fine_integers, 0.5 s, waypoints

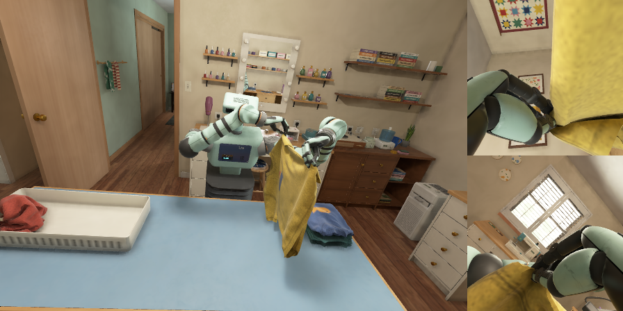R 413 170 1248, 0 62 -78, 0 78 62, 0, tips 15 42 102, 19 49 107, 4 42 105. L 715 172 1250, 79 -12 -60, -10 94 -32, 0, tips 12 -42 101, 19 -47 106, 2 -42 103. Base. Camera 1277 -150 1514, -91 12 -41, 8 99 11
41290,16990,124820,58,29647,10355,0,1520,4156,10187,1913,4857,10654,393,4249,10480,71455,17231,125008,-2890,22125,-3045,0,1198,-4167,10095,1908,-4664,10556,229,-4174,10339,0,0,0

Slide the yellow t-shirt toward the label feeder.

41358,6795,114700,-90,30103,8843,0,1915,7216,7986,1485,1776,8851,388,3056,9711,71395,6938,114909,-1992,23101,-746,0,1842,-6931,8151,1503,-1901,8942,462,-3224,9765,11,-4,0
